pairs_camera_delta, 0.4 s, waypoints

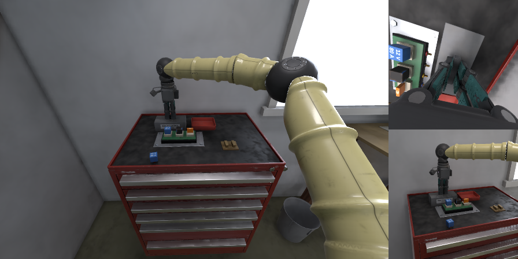R -125 -76 770, 0 85 53, -3 -53 85, 13. Camera 416, 0 -85 -53

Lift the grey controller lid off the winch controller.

position x=+0 y=+3 z=+2 rotation rx=-0.1 ry=+0.0 rz=+0.0 grip=+18
